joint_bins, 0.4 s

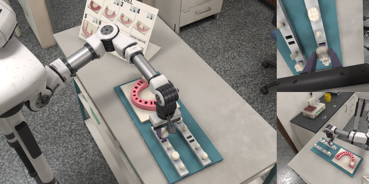R joints -1 103 90 105 78 87 5, 539 -385 77, 0 0 -100, -95 32 0, 34. Torso joints 634. Base. Camera -6 -826 1121, 45 48 -76, 72 -70 -1

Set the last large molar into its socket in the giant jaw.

119 139 121 126 116 133 92 72 128 128 128 128
